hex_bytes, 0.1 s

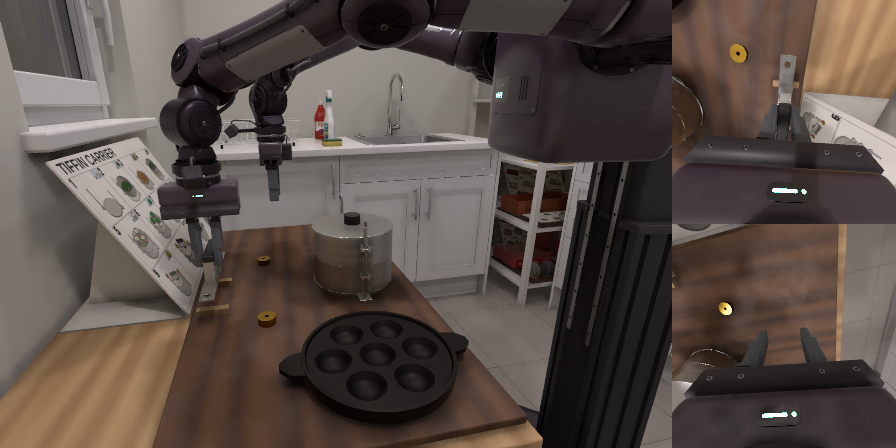R -147 200 854, 0 100 0, -9 0 100, 46. L -207 232 549, 0 100 0, -98 0 -20, 17. Base. Camera 1115, -1 31 95, 100 2 0

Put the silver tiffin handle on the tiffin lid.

80080080080080080093F7EF70C74A800800800E7B800800800
